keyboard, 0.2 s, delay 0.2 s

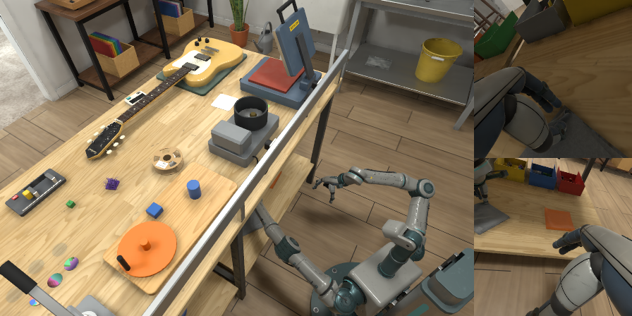R 388 1330 902, -24 94 -26, -57 8 82, 93, tips 15 -10 122, 24 103 119, 6 105 123, -8 32 79, -18 32 70. L -75 1525 911, -2 100 10, 100 1 7, 22, tips 15 -30 121, 24 -66 123, 6 -68 122, -8 -31 77, -18 -32 70. Camera 1782, -3 75 66, 100 4 0

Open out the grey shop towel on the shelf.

L> f3 z6 ring 0 0 -1
